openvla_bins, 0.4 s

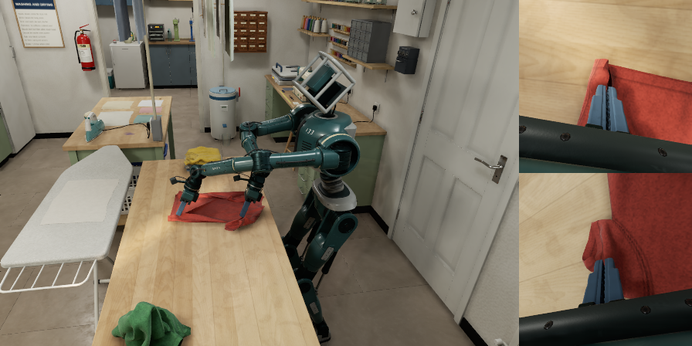R -72 175 1521, -39 91 14, -7 -18 98, 2. L -353 173 1563, -45 86 24, -8 -31 95, 2. Base. Camera 1790, 2 -89 -46

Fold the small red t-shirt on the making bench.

127 104 148 101 129 133 11 129 119 134 108 128 131 4 128 128 128
